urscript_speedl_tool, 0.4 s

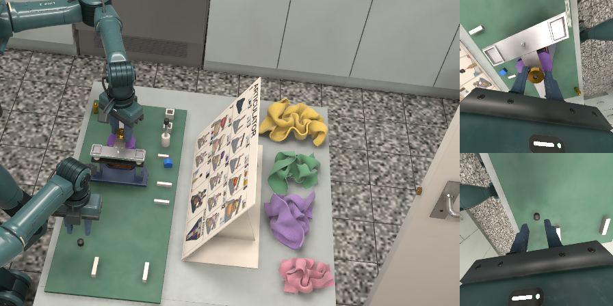R -220 1470 1022, 0 100 0, 100 0 -5, 32. L -143 1413 1294, 0 100 0, -80 0 60, 33. Base. Camera 1543, 8 75 66, 99 -10 0

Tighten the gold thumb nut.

speedl(in_tool([0.000, 0.000, 0.000, 0.00, 0.00, 0.00]), a=5) # right
rq_move(180) # right
speedl(in_tool([0.001, 0.002, 0.002, -0.02, 0.01, -0.19]), a=5) # left
rq_move(178) # left
set_base([0.000, 0.000, 0.000])
